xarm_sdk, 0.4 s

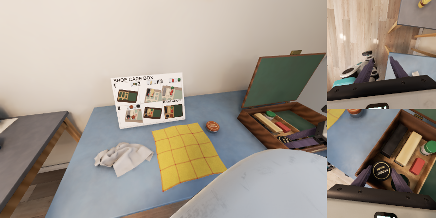R 80 -723 56, 39 7 -92, 8 -100 -4, 73. L 302 314 182, 0 0 -100, 100 -9 0, 61. Base. Head -32 40. Camera 142 -45 524, 65 -41 -64, -53 -85 0
right.set_servo_cartesian([79.7, -722.8, 56.4, -177.5, -22.9, 3.6])
right.set_gripper_position(487)
left.set_servo_cartesian([302.1, 313.8, 182.5, -179.9, 0.3, 84.8])
left.set_gripper_position(406)
base.move(0.0, 0.0, 0.0)
head.move(-32.0, 40.0)

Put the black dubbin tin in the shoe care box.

right.set_servo_cartesian([79.4, -722.6, 41.7, -177.6, -22.9, 3.6])
right.set_gripper_position(395)
left.set_servo_cartesian([302.1, 313.9, 182.4, -179.9, 0.3, 84.8])
head.move(-31.9, 40.0)
